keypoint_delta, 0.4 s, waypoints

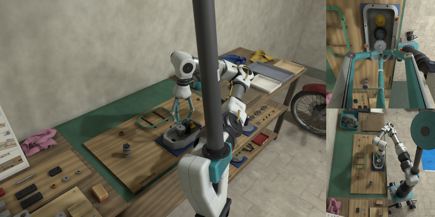R 101 729 970, -1 100 -3, 27 -3 -96, 15, tips 0 -14 199, 13 7 199, -11 7 199. Base. Camera 872, 2 56 83, 100 -3 0

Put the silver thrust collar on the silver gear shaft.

R510513511505500487497501515t500512496i483491494m518491493 B500500500
